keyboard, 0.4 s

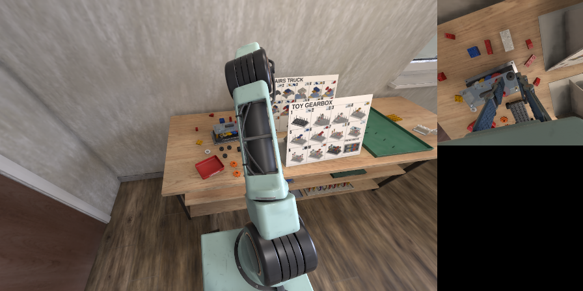R 141 477 672, 0 100 0, 99 0 13, 33. Base. Head -8 48. Camera 604, 0 74 67, 100 0 0

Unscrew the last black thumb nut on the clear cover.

> d1 f11 e11
